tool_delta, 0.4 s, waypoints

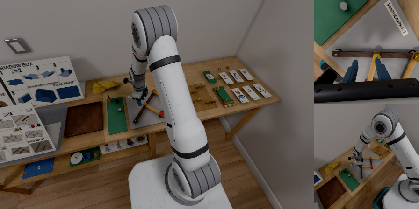R -98 693 546, 0 100 0, 32 0 95, 41. Base. Head -14 53. Camera 803, 0 80 60, 100 0 0

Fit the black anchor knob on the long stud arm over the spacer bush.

R656507501500500485500 B500500500
